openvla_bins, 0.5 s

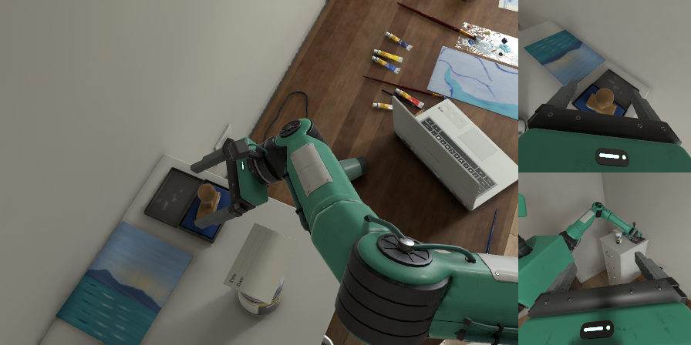R 725 -329 806, -79 61 -8, -59 -71 38, 110. L -102 38 1033, -83 37 42, -13 -85 51, 100. Camera 981, 2 -51 -86

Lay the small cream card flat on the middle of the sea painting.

128 128 128 128 128 128 255 155 114 83 133 111 81 233
